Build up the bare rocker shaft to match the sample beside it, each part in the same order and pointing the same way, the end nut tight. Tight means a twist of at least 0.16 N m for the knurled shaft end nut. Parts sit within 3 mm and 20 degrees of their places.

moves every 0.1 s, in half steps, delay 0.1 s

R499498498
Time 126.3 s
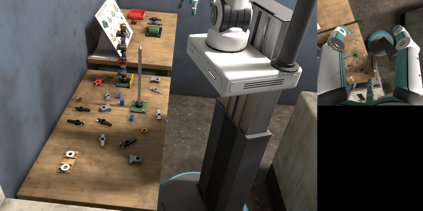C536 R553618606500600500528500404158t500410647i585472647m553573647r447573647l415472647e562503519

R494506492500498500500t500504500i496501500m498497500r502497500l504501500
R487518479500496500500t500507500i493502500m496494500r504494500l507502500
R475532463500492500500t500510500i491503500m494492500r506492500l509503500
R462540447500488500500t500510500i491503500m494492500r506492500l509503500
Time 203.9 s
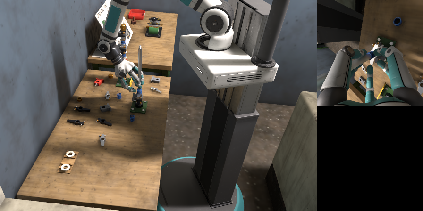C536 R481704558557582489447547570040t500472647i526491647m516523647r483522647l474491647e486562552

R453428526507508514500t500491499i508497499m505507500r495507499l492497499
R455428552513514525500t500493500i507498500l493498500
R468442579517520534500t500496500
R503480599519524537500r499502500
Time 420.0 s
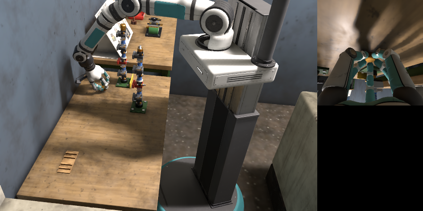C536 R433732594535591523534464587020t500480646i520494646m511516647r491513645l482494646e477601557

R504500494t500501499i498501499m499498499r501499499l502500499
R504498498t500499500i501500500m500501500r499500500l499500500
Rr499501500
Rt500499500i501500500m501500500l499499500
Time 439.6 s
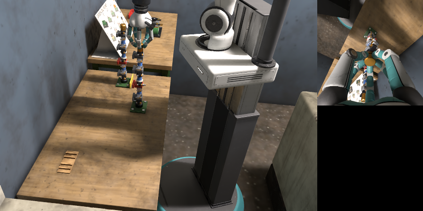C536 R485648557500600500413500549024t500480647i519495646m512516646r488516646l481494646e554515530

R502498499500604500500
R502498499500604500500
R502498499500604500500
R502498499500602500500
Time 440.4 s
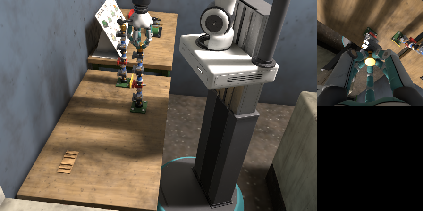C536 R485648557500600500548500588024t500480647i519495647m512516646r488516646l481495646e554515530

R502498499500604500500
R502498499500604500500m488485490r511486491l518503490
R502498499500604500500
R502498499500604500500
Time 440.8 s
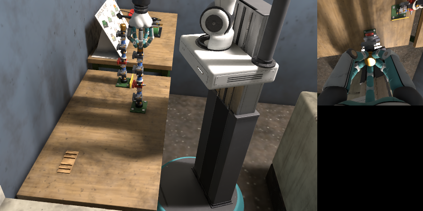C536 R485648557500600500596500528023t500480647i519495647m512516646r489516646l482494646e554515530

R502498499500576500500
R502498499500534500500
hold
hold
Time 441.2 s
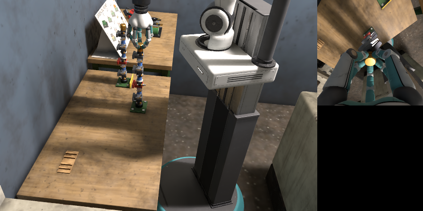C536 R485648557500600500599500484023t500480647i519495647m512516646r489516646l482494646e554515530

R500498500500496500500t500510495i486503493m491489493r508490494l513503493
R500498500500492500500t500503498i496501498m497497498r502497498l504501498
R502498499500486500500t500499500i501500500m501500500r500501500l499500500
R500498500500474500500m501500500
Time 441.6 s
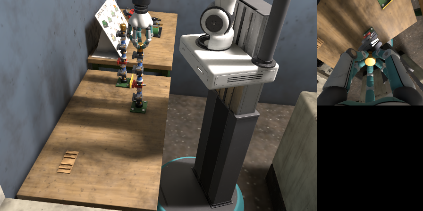C536 R485648557500600500599500487025t500479647i521495647m512517647r488516646l481494647e554515530

R500500500500442500500t500499500m501500500r500501500l499500500
R500500500500410500500i500499500m500500499
R501498502500396500500t500497499i502498499m502502499r499503499l497499499
R501498502500394500500t500494500i505496499m504505500r496505500l494498500
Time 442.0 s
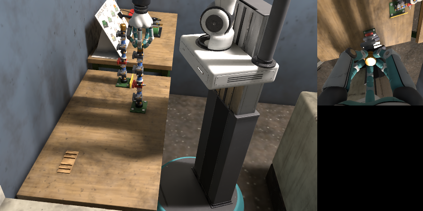C536 R485648557500600500593500537028t500477647i523494647m513518647r487517646l480493647e554515530

R500500500500394500500t500495500m504505500
R500500500500394500500i503498500m502503500r498503501
R501500502500394500500
R501498502500394500500
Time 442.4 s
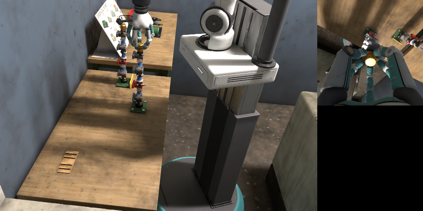C536 R485648556500600500538500593039t500472647i527491646m517523646r484522647l474491647e554515530

R501498502500394500500
R501500502500394500500
R501500502500394500500
R501500502499394498500
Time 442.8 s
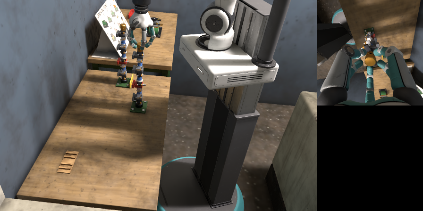C536 R485648557500600500459499591039t500472647i527491646m517523646r484522647l474491647e554515530

R500498500499394498500
R500498500500394500500
R501500502500394500500
R501500502500394500500
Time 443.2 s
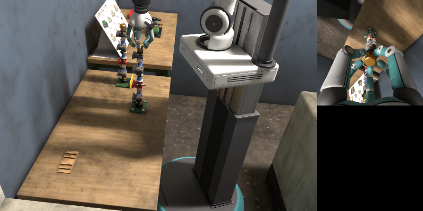C536 R485648557500600500406500534039t500472647i527491646m517523646r484522647l474491647e554515530

R501500502500394500500
R500498500500394500500
R500498500500396500500
R500498500500394500500
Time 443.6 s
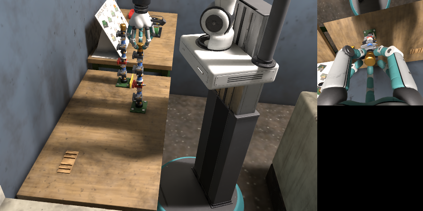C536 R485648557500600500410500456039t500472647i527491646m517523646r484522647l474491647e554515530

R501500502500394500500
R501500502500394500500
R501498502500394500500
R500498500500394500500
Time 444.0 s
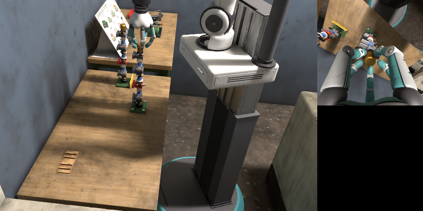C536 R485648557500600500469500405039t500472647i527491646m517523646r484522647l474491647e554515530

R500500500500394500500
R502500499500394500500
R501500502501394502500
R501500502501400502500t500503500i499501500m499499500r501498500l502501500
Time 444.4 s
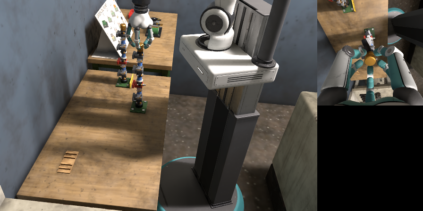C536 R485648557500600500547500412039t500472647i527491646m517523646r484522647l474491647e554515530

R501500502500428500500t500506500i496502500m497497500r503495500l505502500
R500498500500458500500t500506500l505502500
R500500500500478500500t500506499i495501500m497496500r503495499l505502499
R503500501500490500500t500506500i495501500m497496500r503495500l506502500
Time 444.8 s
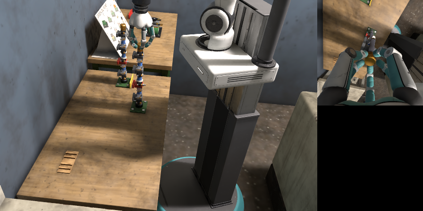C536 R485648557500600500582500443030t500478647i523493646m514520646r487518647l478493647e554515530

Rt500501500i495501500m497496500r503496500
Ri495502500m497496500r501500500l500499500
R503500501500500500500t500505497i497501498m498497498r503496497l505501497
Rt500511495i491503495m494492495r507490494l512504494
R500500500500506500500t500513494i488504493m493490493r510488492l515506492
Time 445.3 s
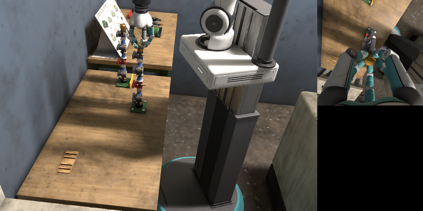C536 R485648557500600500584500445026t500478647i520493647m512517647r487517647l480493647e554515530

R501500502500544500500t500514494i487505493m492489493r510487492l516506492
R501500502500582500500t500511495i488504494m492491494r508488493l513504493
R501500502500600500500t500512494i488504493m491490493r508487492l515503492
R501500502500604500500t500513494i486505492m490489492r509485491l516503491
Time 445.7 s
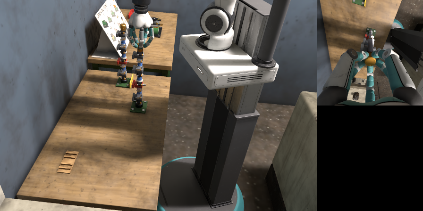C536 R485648557500600500563500422024t500480647i519493646m513516646r488516647l481495647e554515530

R503500501500604500500t500514493i484506491m489487491r511484490l518504490
R502498499500602500500m488486490r511483489l519504489
R502498499498602501500
R502500499498604501500m489487490
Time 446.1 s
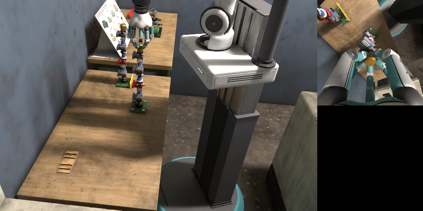C536 R485648557500600501490501401024t500480647i519494646m512516646r488516647l481495646e554515530

R502500499500604500500
R500500500499604498500
R500500500499604498500
R500498500500604500500
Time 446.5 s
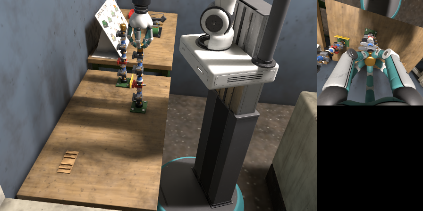C536 R485648557500600500422500437024t500480647i519494646m512516646r488516647l481494646e554515530

R502498499500602500500
R502498499498602501500
R502498499498604501500
R502498499500604500500
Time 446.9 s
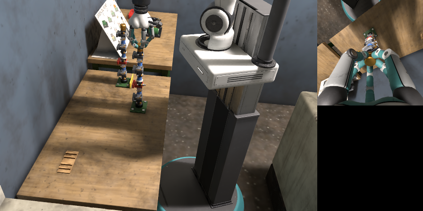C536 R485648557500600500400500510024t500480647i519494646m512516646r488516647l481494646e554515530

R502498499500604500500
R502498499500604500500i483504491m488487491l519503490
R502498499500604500500
R502498499500602500500
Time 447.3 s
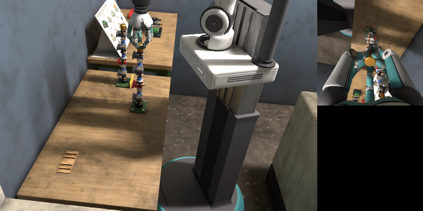C536 R485648557500600500437500577024t500480647i519494646m512517646r488516647l481494646e554515530

R502498499501602502500
R502498499501604502500
R502498499500604500500
R502500499498604501500
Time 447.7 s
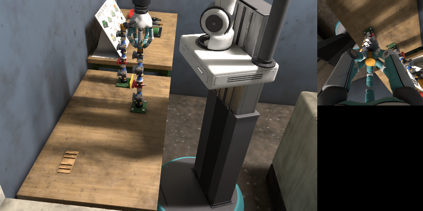C536 R485648557500600500509500600024t500480647i519494646m512517646r488516647l482494646e554515530

R503500501500604500500
R503498501500604500500
R503498501500602500500
R503498501500602500500
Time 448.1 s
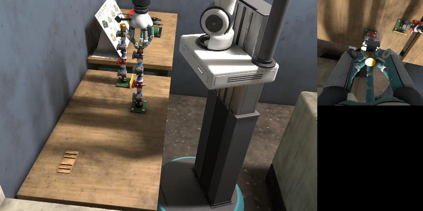C536 R485648557500600500577500564024t500480647i519494646m512517646r488516647l482494646e554515530

R503500501500604500500
R503500501500598500500
R503500501500560500500
R503500501500520500500
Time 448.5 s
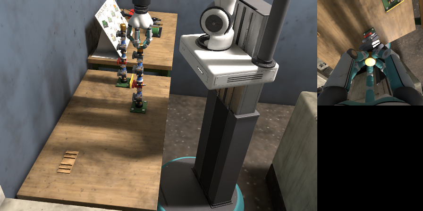C536 R485648557500600500600500493024t500480647i519494646m512516646r488515647l482494647e554515530

Rt500515492i483505490l518505490
hold
Rt500511495i487503493m491491494r509488493l514504493
R503498501500496500500t500504498i495501498m497497498r503496498l505501498
R503498501500492500500t500499500i501500500m501500500r499500500l500499500
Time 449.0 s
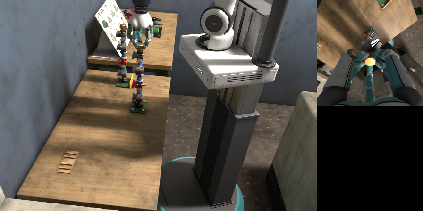C536 R485648557499600500599501484024t500480647i519494646m512517646r488516647l481494647e554515530

R503498501500486500500
R503500501500474500500m500501500r500501500l500500499
R501500502500442500500t500500499i500500499m500501499l499501499
R501500502502410499500t500498499i502499499m502503499r499503499l497500499
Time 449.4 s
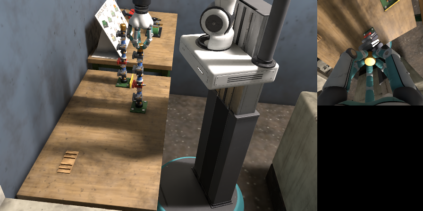C536 R486648557499600500600501501027t500478648i521494647m513518646r486516647l480492647e554515530

R500498500502398499500t500493499i506497500m504505500r497506499l493499500
R502498499500396500500t500493499i506497500l494499500
R500498500500394500500t500497500i504499501l496499500
R500500500500394500500i501500501l499500500
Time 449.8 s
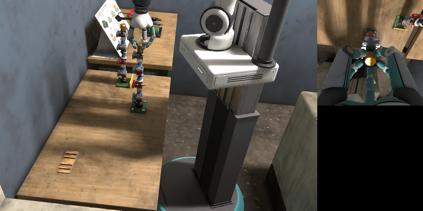C536 R486648557500600500571500570039t500471646i526491646m516522646r484522646l474491647e554515530

R500500500500394500500
R501500502500394500500t500501500i499500500
R501498502500394500500r501500500
R501498502500394500500
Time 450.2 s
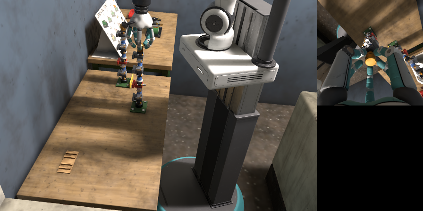C536 R486648557500600500499500600040t500472647i527491647m516523646r483523646l473491647e554515530

R500500500500394500500
R498500501500394500500
R499498503499394498500
R501498502500394500500
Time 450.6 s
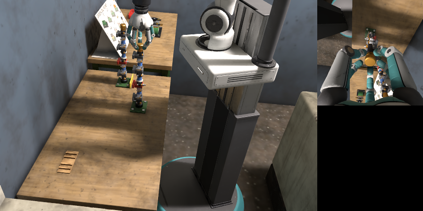C536 R485648557500600500427500568039t500472647i526491647m516523646r484523646l473491647e554515530

R500500500500394500500
R500500500500394500500
R500500500500394500500
R501500502500396500500
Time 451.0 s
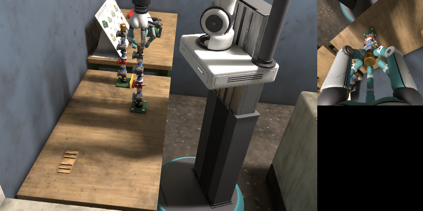C536 R485648557500600500400500495039t500472647i526491647m516523646r484523646l473491647e554515530

R503500501500394500500
R503498501500394500500
R501498502500394500500
R500500500501394502500
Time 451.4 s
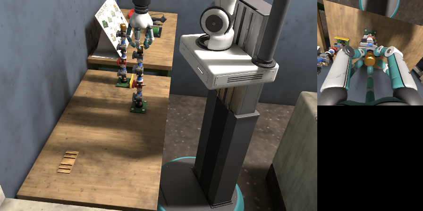C536 R486648557500600500434500425039t500472647i526491647m516523646r484523646l473491647e554515530

R500500500501394502500
R501500502502394499500
R501500502502394499500
R500500500500394500500
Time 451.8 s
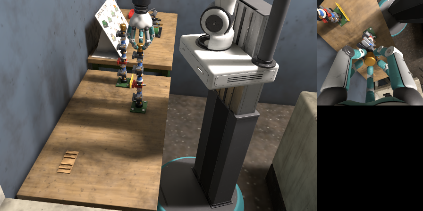C536 R485648557500600500508500400039t500472647i526491647m516523646r484523646l473491647e554515530

R500498500500396500500
R501498502500400500500t500502500i498501500m500499500r500499500l502500500
R501500502500426500500t500505500i495502500m498497500r502496500l505501500
R501500502500458500500t500505500i495502500
